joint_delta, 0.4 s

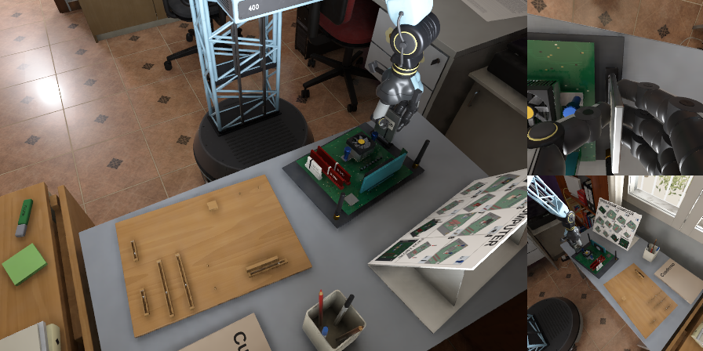R joints -1 40 13 114 -10 26 -76, 637 143 829, -1 7 -100, -12 99 7, 1, tips 0 -14 174, 30 9 178, 0 10 178, -30 10 177. Torso joints 505. Camera 1146 -508 1552, -55 27 -79, 45 89 -1

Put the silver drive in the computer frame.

R501497502501501503500499t500510497i500494498m500495498r500495498
